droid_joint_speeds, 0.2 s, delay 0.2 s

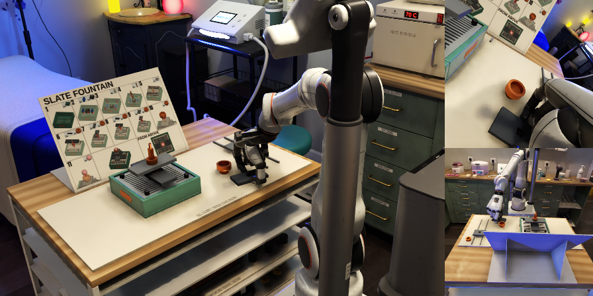R joints 29 -12 131 8 32 -33, 487 -178 7, -3 1 -100, 96 -27 -3, 27, tips 23 32 155, 24 99 155, 9 62 92, -14 59 82, -31 59 74. Torso joints 350. Base. Camera -448 727 740, 68 -59 -43, -67 -74 -5

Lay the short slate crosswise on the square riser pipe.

[0.00, -0.03, -0.04, -0.06, 0.08, 0.02, 0.91, 0.000, 0.000, 0.000, 0.000, 0.000, 0.000, 0.000, 0.000, 0.000, 0.001, 0.005, -0.006, 0.000, 0.000, 0.000, 0.001, 0.000, 0.000, 0.00]
